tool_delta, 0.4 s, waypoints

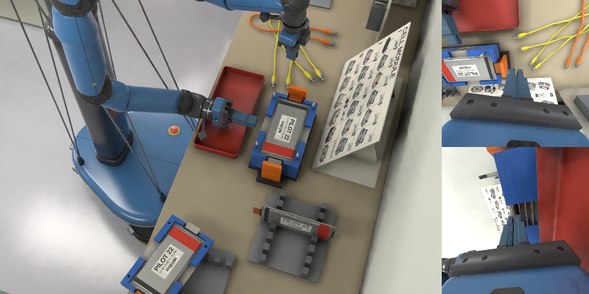R 72 1607 977, 95 0 -32, 0 100 0, 5. L 189 1479 1132, 4 100 -3, 55 0 83, 4. Base. Camera 1677, -1 87 48, 100 2 0

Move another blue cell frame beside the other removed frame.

R501499538500500500503 L500500500500500500503 B500500500
